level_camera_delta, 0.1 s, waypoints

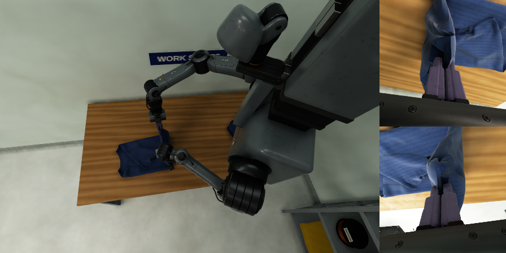R -112 1024 497, 7 96 -28, 97 0 25, 6. L -68 1025 330, -7 96 28, -97 0 -25, 5. Base. Camera 1271, 7 89 44, 100 -8 0

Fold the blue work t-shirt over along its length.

R501500500500500500497 L501500500499500500497 B540529500
